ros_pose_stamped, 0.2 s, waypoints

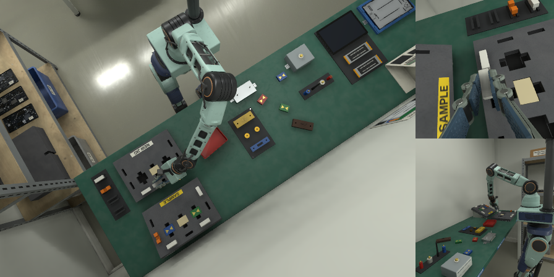R 477 -440 921, 1 -72 -69, -100 -1 -1, 17. Base. Camera 544 -196 2123, -10 6 -99, 54 84 0
pose: {position: {x: 0.4770, y: -0.4398, z: 0.9208}, orientation: {x: 0.652, y: -0.649, z: 0.281, w: 0.273}}
gripper: {position: 0.0169}
base: {forward: 0.0000, left: 0.0000, turn_left: 0.000}

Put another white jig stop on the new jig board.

pose: {position: {x: 0.4755, y: -0.3852, z: 0.9188}, orientation: {x: 0.651, y: -0.650, z: 0.278, w: 0.277}}
gripper: {position: 0.0081}
base: {forward: 0.0000, left: 0.0001, turn_left: 0.000}
